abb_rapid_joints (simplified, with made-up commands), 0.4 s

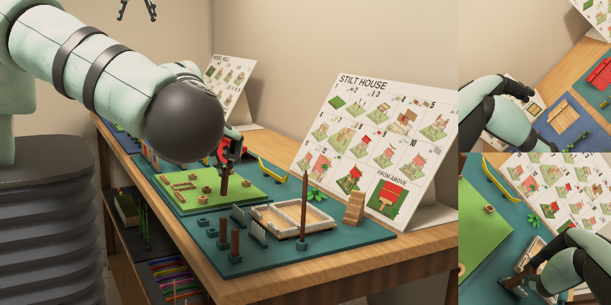R joints 45 55 -58 131 60 -104 111, 406 -159 113, 0 0 -100, 100 0 0, 0, tips 10 30 104, 14 45 106, 5 38 53. L joints -12 98 47 115 125 -98 58, 375 416 410, -1 0 -100, -100 0 1, 81, tips 13 10 103, 18 -89 104, 3 -90 105. Torso joints 304. Base. Camera 77 -902 388, 40 87 -28, 91 -41 0
T_ROB_R: MoveAbsJ [45.1,55.5,-58.2,131.3,59.8,-104.2,111.1], v10, fine, tool0;
T_ROB_R: g_MoveTo 0.0;
T_ROB_R: Set_thumb [9.9,30.2,103.5];
T_ROB_R: Set_index [14.2,45.3,106.1];
T_ROB_R: Set_middle [5.2,37.5,53.1];
T_ROB_L: MoveAbsJ [-11.9,98.0,46.9,114.9,124.6,-98.4,58.3], v10, fine, tool0;
T_ROB_L: g_MoveTo 80.6;
T_ROB_L: Set_thumb [12.7,10.3,103.3];
T_ROB_L: Set_index [17.8,-89.0,104.3];
T_ROB_L: Set_middle [3.4,-89.5,105.3];
Set_torso [303.5];
Set_base [0.0,0.0,0.0];

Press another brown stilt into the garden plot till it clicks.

T_ROB_R: MoveAbsJ [51.5,44.0,-59.4,119.1,60.9,-106.2,109.9], v200, fine, tool0;
T_ROB_R: Set_thumb [18.2,57.1,90.5];
T_ROB_R: Set_index [19.6,15.6,88.9];
T_ROB_R: Set_middle [5.2,37.0,53.8];
T_ROB_L: MoveAbsJ [-11.9,97.9,47.0,114.9,124.7,-98.5,58.3], v10, fine, tool0;
Set_base [0.0,0.1,0.0];
